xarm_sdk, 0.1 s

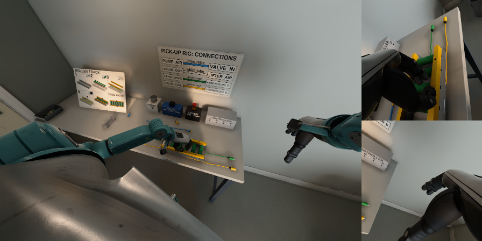R 459 -114 347, 0 0 -100, 100 0 0, 96, tips 15 -12 123, 21 106 124, 4 106 125. L 385 233 78, 1 -1 -100, -80 60 -1, 34, tips 15 -22 124, 24 -71 126, 7 -71 125. Base. Head 35 47. Camera 103 46 668, 56 39 -73, 57 -82 0
right.set_servo_cartesian([458.9, -114.0, 346.9, -180.0, 0.0, 90.0])
right.set_gripper_position(850)
right.move_thumb(15.0, -12.0, 123.1)
right.move_index(21.2, 105.6, 124.3)
right.move_middle(4.0, 106.3, 125.3)
left.set_servo_cartesian([385.1, 233.5, 78.4, -179.4, 0.0, -126.6])
left.set_gripper_position(301)
left.move_thumb(15.3, -22.3, 124.3)
left.move_index(23.9, -71.3, 125.6)
left.move_middle(6.8, -71.2, 124.9)
base.move(0.0, 0.0, 0.0)
head.move(35.1, 47.0)

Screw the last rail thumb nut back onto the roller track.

right.set_servo_cartesian([458.6, -114.4, 346.7, -180.0, 0.0, 90.0])
left.set_servo_cartesian([384.1, 236.7, 74.4, -179.9, 0.2, -111.1])
left.set_gripper_position(303)
left.move_thumb(15.3, -22.4, 124.2)
left.move_index(23.8, -71.5, 125.5)
base.move(-0.1, 0.1, 0.0)
